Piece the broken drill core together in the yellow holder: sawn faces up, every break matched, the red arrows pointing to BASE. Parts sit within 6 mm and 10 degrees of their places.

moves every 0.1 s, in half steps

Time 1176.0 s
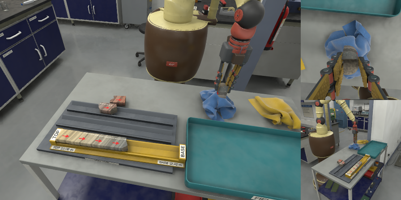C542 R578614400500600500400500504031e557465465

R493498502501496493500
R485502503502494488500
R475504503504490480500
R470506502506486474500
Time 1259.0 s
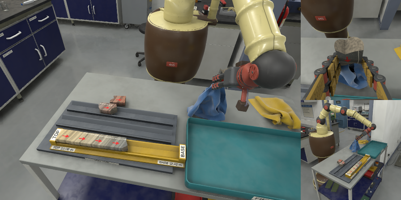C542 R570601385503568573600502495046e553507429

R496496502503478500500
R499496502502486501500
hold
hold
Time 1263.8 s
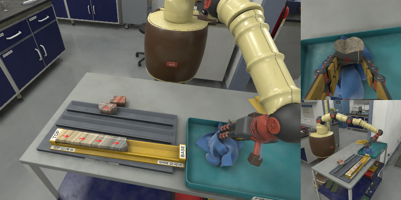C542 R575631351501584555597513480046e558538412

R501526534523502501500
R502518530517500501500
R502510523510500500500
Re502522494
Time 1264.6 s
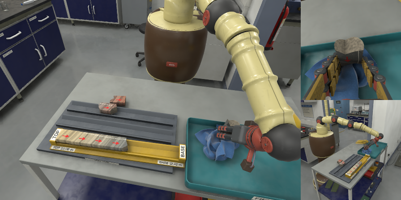C542 R576636355500576565597516481046e559549409

R498496512
R500496518
R501494521
R502494520
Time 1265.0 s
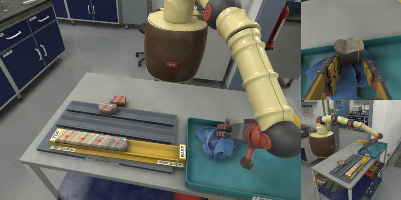C542 R576636358500576565597516481046e559545410

R500496518
R499496517501500498500
R500494510
hold
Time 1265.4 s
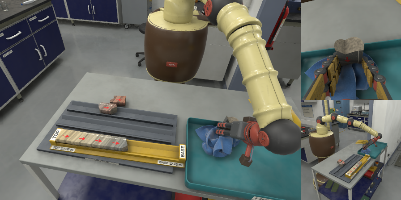C542 R576637360501575566597515481046e559542410

hold
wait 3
R498496506
R499500504
R499504504
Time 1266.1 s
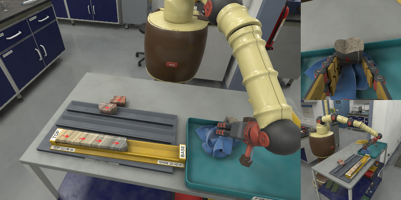C542 R576637360501575566597515481046e559542410

R499506504
R498506506
R498506506
R498494506
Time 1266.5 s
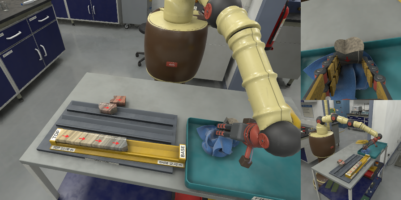C542 R576638360500575566597516481046e559544410

R498494506
hold
hold
hold
hold
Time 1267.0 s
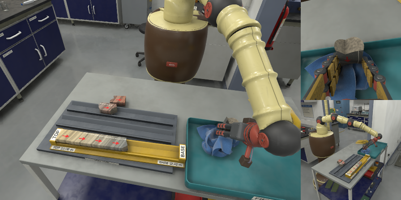C542 R576638360501575566597516481046e559543410

R498496506500500500515
R498496506500500500504
hold
hold
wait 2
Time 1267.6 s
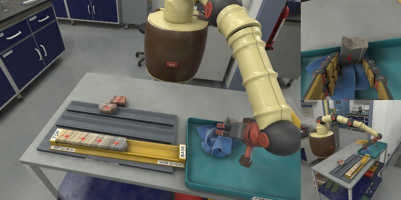C542 R576638360501575566597516481051e559543410

hold
R499496507
hold
hold
hold
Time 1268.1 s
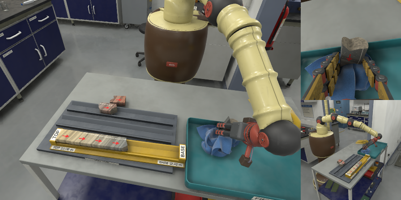C542 R577638360501575566597516481051e559543410

R498494506500500500511
hold
R501496506
hold
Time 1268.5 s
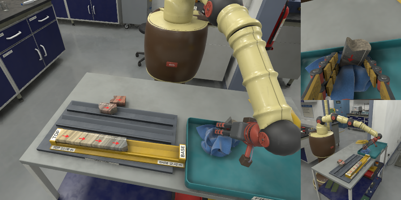C542 R577637360500575566597516481060e559542410

hold
hold
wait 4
R498494506
hold
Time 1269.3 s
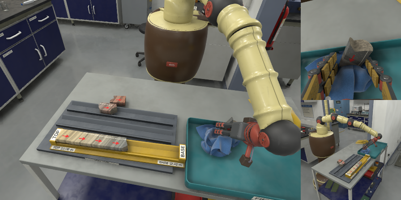C542 R577637360501575566597516481062e559542410

hold
R497494503498500499504
R498488499
R498482493
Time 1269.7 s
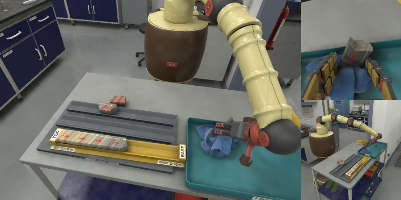C542 R577637360501576566597515481062e559542410

R500478490
R500476490
R500470487
R498462483500500500500
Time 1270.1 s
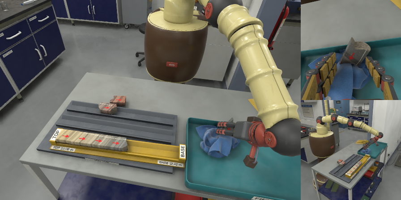C542 R577632356501576565597515481066e559544409

R498454483
R500452484
R499466494
hold
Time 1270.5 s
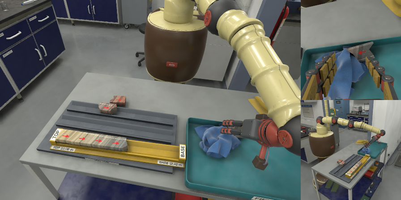C542 R578625351501576565597515481066e559549408

Re500514497
Re500512497
hold
R497492510
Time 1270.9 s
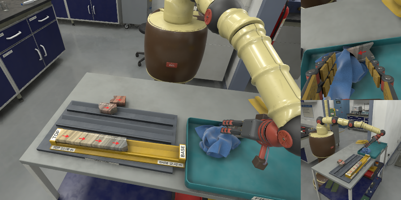C542 R578625351501575566597516481066e559547408

R498484506
R498480506
Re501526496
Re501520498
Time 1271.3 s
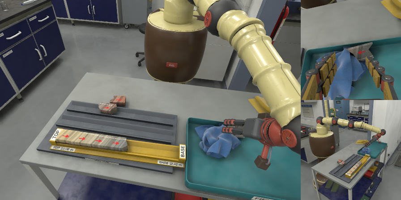C542 R578623350501576566597516481066e559549407

Re500522500
Re500522500
Re500522500
Re500522500
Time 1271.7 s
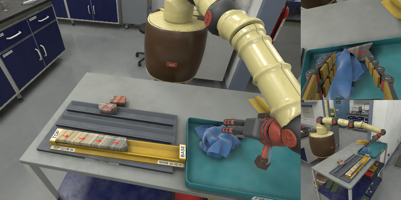C542 R578623350501575566597516481066e559549407

Re500524500
R498494512497502500504
R500494510493508499500
R500490513488512498500
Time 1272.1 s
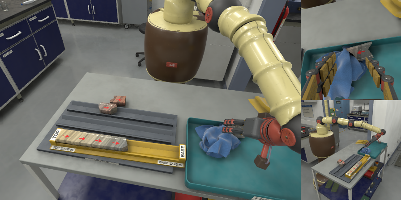C542 R578623350502577564596515479066e559543408

R500486513486512499500
R502486510482516500500
R506486505473524501500
R508484506467530502500
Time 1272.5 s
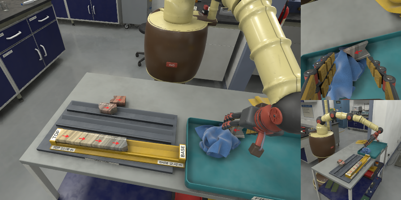C542 R579622352510584553593511465070e557521412

R508480509465534502500
R511482512462542508500
R513482513460550511500
R519490518467560515500
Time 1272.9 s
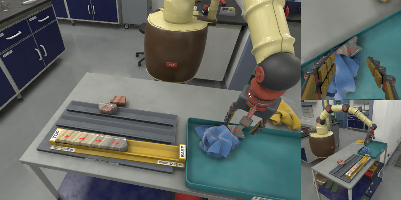C542 R581619354517595524577502437070e555495425

R519500524478572518500
R520510526486578520500
R521512525490580518500
R518512525493578518500
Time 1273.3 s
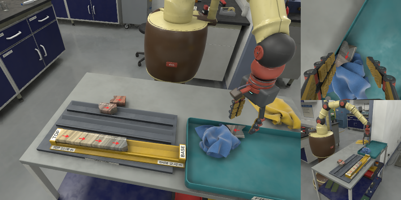C542 R586621359511599504533500406070e560485435

R514510527496574517500
R512506523497562516500
R510502516501544511500
R504500511502524507500
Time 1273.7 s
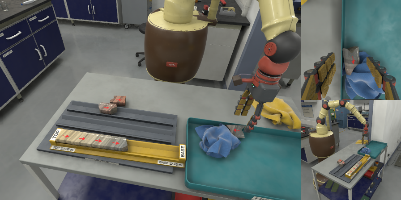C542 R589623363501600500489500401070e565483438

R499498504500510503500
hold
hold
hold
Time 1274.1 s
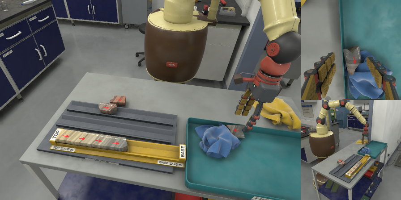C542 R589623363500600500484500401070e566483438

hold
R500498500
hold
hold
hold
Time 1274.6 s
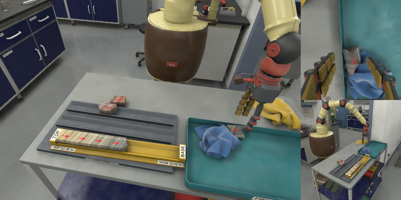C542 R589624363500600500485500401070e566484438

R500498503505496504487
R502502504510492510500
R505506504516488521500
R507510504520486526500
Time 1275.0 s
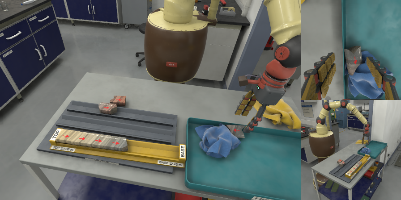C542 R590624363492599506490505401070e569488435

R509512502522484531500
R507512501522482533500
R506512502522482536500
R507512504521482535500
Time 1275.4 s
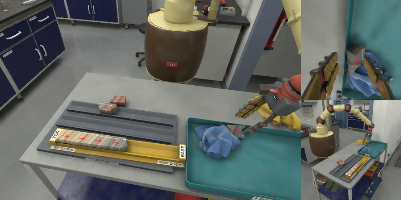C542 R592627363471594518498518402057e580502428

R509512505519482536500
R507510504518482538500
R506512502518480538500
R507512501515480538500
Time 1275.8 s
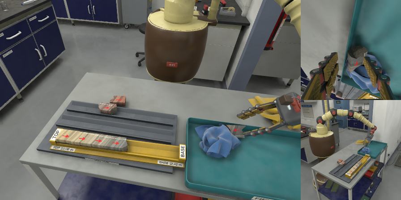C542 R594630363442577526505535406057e591521424

R507512504512480539500
R507512504512482539500
R507510504511482537500
R505510504511484534500
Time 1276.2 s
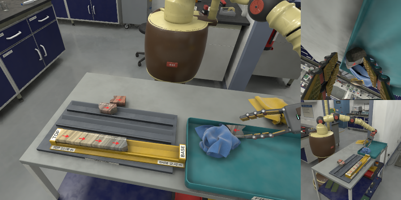C542 R596633362423559524506544410057e600545425

R505506504507484532500
R501506508506486528500
R498502512502488523500
Re503560515
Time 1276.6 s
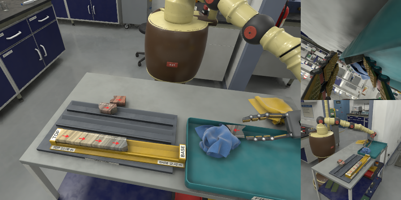C542 R598635362410539518505550414057e604567429

hold
hold
hold
hold
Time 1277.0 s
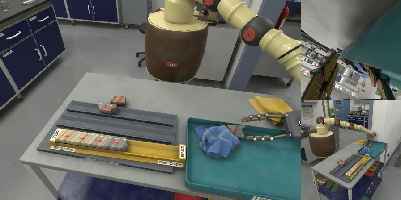C542 R598636362409538517505550414057e604568429

R494488508504504493500
R493480505504512483500
R491468498506520471500
R490464497505526463500
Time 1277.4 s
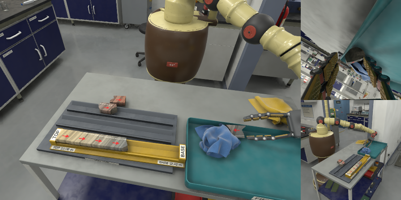C542 R598634362413544522504551414057e602563426

R487468497505530455500e457444457
R486474499507532454500e446442458
R483486499505532453500
R481494498504534451500
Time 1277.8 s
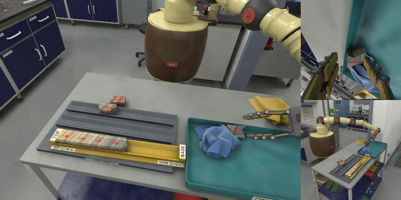C542 R596629359441568543502555416057e592546418

R480494496502534450500
R480496496501534452500
R483494496500532453500
R485496496500530456500
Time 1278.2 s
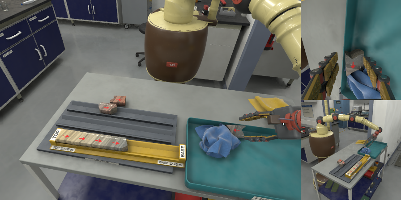C542 R593630358478581553501555416057e577531413

R488496495499524466500
R491498498499516476500
R496498499497508487500
R496496502
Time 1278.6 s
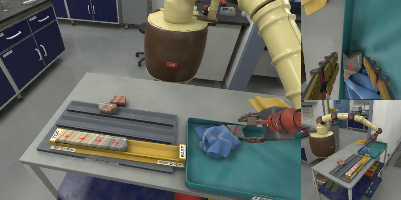C542 R591630356499584554500554416057e568525411

hold
hold
hold
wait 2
R498496506
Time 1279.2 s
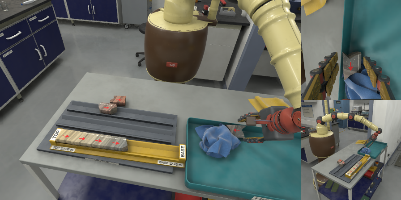C542 R591630356500584554500554416057e568525411

hold
hold
hold
R498506509
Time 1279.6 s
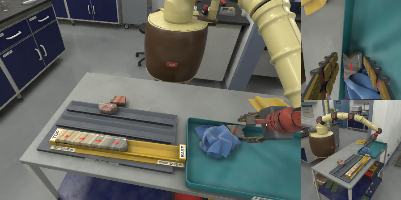C542 R591630357500584554500554416057e568524411

R497514513
R497518516
R497514513
hold
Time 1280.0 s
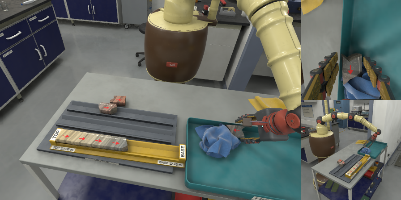C542 R591634359500584554500554416057e568525412

hold
hold
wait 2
R499500504
R499502504
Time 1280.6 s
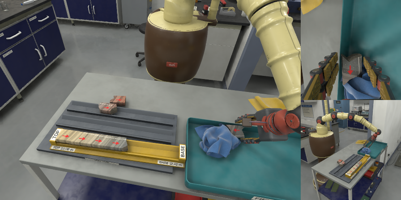C542 R591634359500584554500554416057e568525412

R498504506
R498504506
hold
hold
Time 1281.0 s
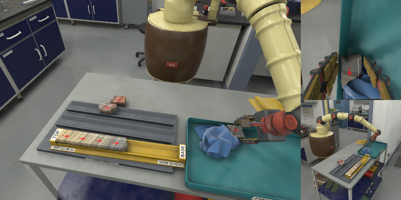C542 R591635359500584554500554416057e568526412

hold
R500496503500500500488
hold
R497496503
hold
